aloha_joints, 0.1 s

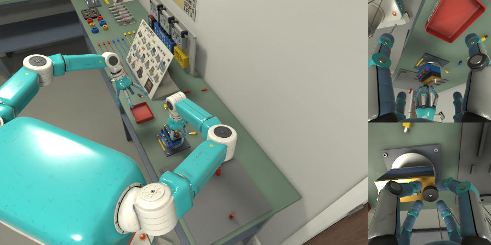R joints 73 33 -78 79 81 -78 -120, 501 -130 111, -1 0 -100, -100 0 1, 36, tips 0 -24 123, 25 0 123, 0 25 123, -24 0 123. L joints 80 37 -87 58 -58 66 61, 567 137 168, -8 -44 -90, 81 49 -32, 126, tips 0 73 123, 73 0 123, 0 -73 123, -73 0 123. Torso joints 579. Base. Camera -145 -409 1057, 59 22 -77, 39 -92 3
[1.402, 0.647, -1.512, 1.006, -1.004, 1.145, 1.060, 1.00, 0.000, 0.073, 0.123, 0.073, 0.000, 0.123, 0.000, -0.073, 0.123, -0.073, 0.000, 0.123, 1.268, 0.576, -1.366, 1.374, 1.411, -1.368, -2.092, 0.29, 0.000, -0.024, 0.123, 0.025, 0.000, 0.123, 0.000, 0.025, 0.123, -0.024, 0.000, 0.123, 0.579, 0.000, 0.000, 0.000]

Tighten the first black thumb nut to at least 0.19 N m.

[1.402, 0.647, -1.512, 1.006, -1.004, 1.145, 1.060, 1.00, 0.000, 0.073, 0.123, 0.073, 0.000, 0.123, 0.000, -0.073, 0.123, -0.073, 0.000, 0.123, 1.263, 0.574, -1.367, 1.368, 1.408, -1.365, -2.094, 0.06, 0.000, -0.013, 0.123, 0.013, 0.000, 0.123, 0.000, 0.013, 0.123, -0.012, 0.000, 0.123, 0.579, 0.000, 0.000, 0.000]
